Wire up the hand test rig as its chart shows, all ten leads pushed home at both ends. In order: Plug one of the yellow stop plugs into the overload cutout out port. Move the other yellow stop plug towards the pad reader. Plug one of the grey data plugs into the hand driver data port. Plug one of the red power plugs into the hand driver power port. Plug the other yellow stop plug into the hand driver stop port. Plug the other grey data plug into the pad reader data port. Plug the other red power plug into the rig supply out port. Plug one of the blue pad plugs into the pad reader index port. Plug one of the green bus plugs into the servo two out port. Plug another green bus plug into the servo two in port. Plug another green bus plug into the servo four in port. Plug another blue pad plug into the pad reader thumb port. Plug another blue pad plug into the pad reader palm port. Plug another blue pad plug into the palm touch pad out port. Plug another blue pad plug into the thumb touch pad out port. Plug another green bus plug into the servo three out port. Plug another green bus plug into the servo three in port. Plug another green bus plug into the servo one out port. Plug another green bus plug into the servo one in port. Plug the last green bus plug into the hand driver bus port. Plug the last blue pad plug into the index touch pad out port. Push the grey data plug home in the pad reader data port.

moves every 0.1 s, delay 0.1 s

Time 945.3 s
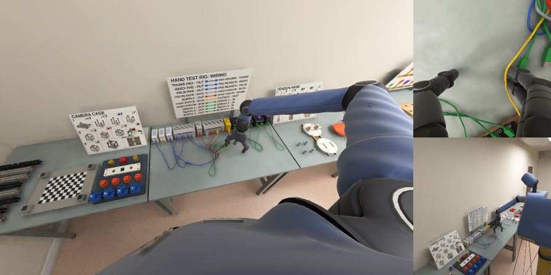C553 R557716392500600500416500555101t500438677i515561678m485561678e645580355 E488552

R499499493
R499499493
R499499493
R500499493m500499501e501498500
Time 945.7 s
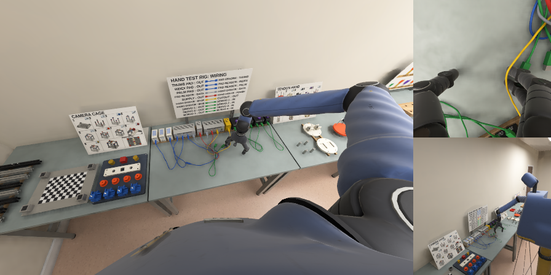C553 R557716390500600500416500555100t500438677i515561678m485560677e646580354 E488552

R500499493
R500498494
R500499493
R500500492
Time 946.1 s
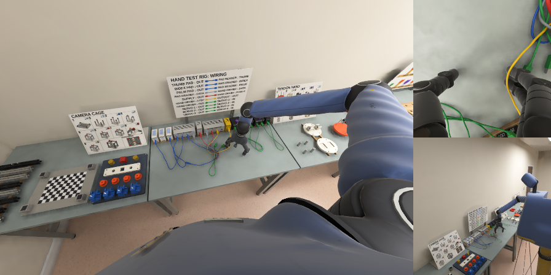C553 R557716387500600500417500555101t500438677i515561678m485561678e647579354 E488552

R499499492
R499499493m500498501
R500499495
R500499496m500497500
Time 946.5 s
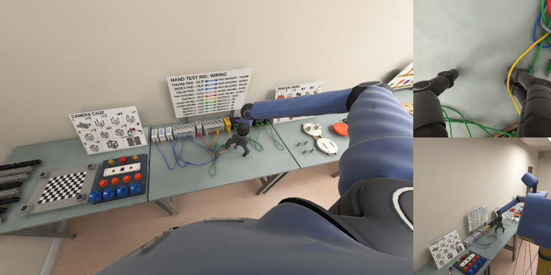C553 R557716385500600500416500555101t500438677i515561678m485561678e647579353 E488552

hold
Ri500499500
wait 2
R496498500m500500499
R494499502
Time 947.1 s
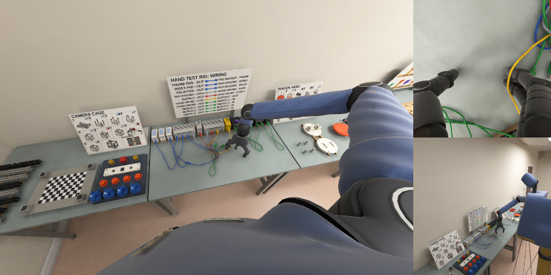C553 R557716384500600500416500555100t500438677i515561678m485559678e648580353 E488552

R492498504m500501500
R490496505
R490492504m500501501
R492490503m500501500
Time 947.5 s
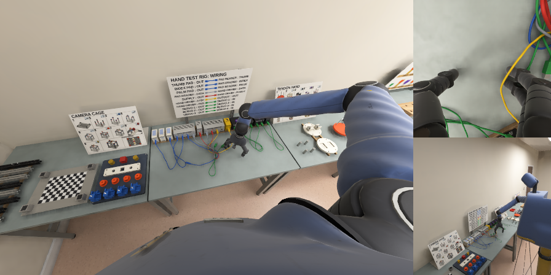C553 R554716386500600500416500555100t500438677i515560678m485560678e645580355 E488552

R496492502
hold
hold
hold
